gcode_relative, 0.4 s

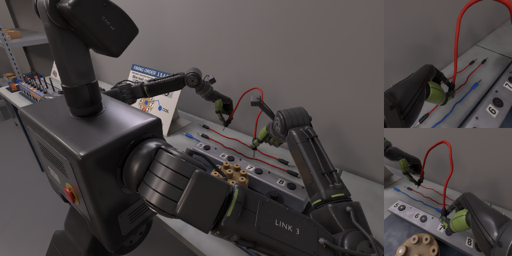R 454 -190 170, -5 47 -88, 100 8 -1, 0, tips 25 37 123, 16 60 125, 6 45 63, -10 43 56, -22 42 51. L 558 -5 153, -18 -38 -91, -93 37 3, 3, tips 19 -34 124, 17 -60 125, 6 -45 63, -10 -43 56, -22 -41 51. Base. Camera -155 -435 602, 65 57 -50, 65 -76 -2

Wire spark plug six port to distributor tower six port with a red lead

T1 G91 G1 X-38.6 Y16.5 Z13.7 A16.4 B1.4 C1.8 S0.0
T1 M100 (thumb) -4.5 -9.4 7.7
T1 M100 (index) -2.7 5.6 5.7
T1 M100 (middle) 0.1 -0.1 -1.0
T1 M100 (ring) -0.9 -0.2 -0.9
T2 G91 G1 X-63.0 Y-58.2 Z9.0 A-15.3 B3.6 C-5.6 S0.0
T2 M100 (thumb) -1.3 0.2 -0.6
